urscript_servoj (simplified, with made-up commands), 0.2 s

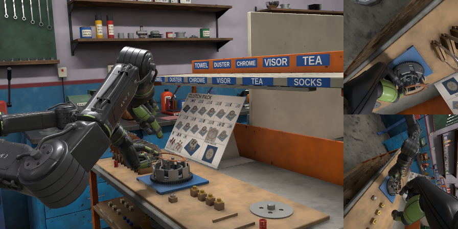R joints 86 69 -49 101 112 -83 -62, 462 -293 231, 50 0 -86, 0 100 0, 27, tips 15 18 124, 15 75 125, 6 44 74, -10 40 66, -21 39 60. L joints 90 0 -87 89 48 -87 -90, 558 -97 109, 98 -4 -18, 18 9 98, 0, tips 15 -38 124, 17 -50 125, 6 -45 63, -10 -43 56, -22 -42 51. Torso joints 331. Base. Camera 70 -1104 398, 48 87 -14, 87 -49 -5
right: servoj([1.5024, 1.1975, -0.8606, 1.7624, 1.9613, -1.4440, -1.0797])
right: rq_move(184)
right: set_thumb([0.015, 0.018, 0.124])
right: set_index([0.015, 0.075, 0.125])
right: set_middle([0.006, 0.044, 0.074])
right: set_ring([-0.010, 0.040, 0.066])
right: set_little([-0.021, 0.039, 0.060])
left: servoj([1.5783, -0.0023, -1.5163, 1.5471, 0.8320, -1.5137, -1.5763])
left: rq_move(255)
left: set_thumb([0.015, -0.038, 0.124])
left: set_index([0.017, -0.050, 0.125])
left: set_middle([0.006, -0.045, 0.063])
left: set_ring([-0.010, -0.043, 0.056])
left: set_little([-0.022, -0.042, 0.051])
set_torso([0.331])
set_base([0.000, 0.000, 0.0000])

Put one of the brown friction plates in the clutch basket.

right: servoj([1.4946, 1.2021, -0.8618, 1.7675, 1.9608, -1.4365, -1.0828])
right: rq_move(185)
right: set_thumb([0.015, 0.018, 0.125])
right: set_middle([0.006, 0.043, 0.075])
left: servoj([1.5432, 0.0050, -1.5642, 1.5803, 0.7397, -1.4731, -1.4541])
left: set_thumb([0.018, -0.052, 0.120])
left: set_index([0.018, -0.045, 0.122])
set_torso([0.334])
set_base([0.000, 0.000, -0.0003])
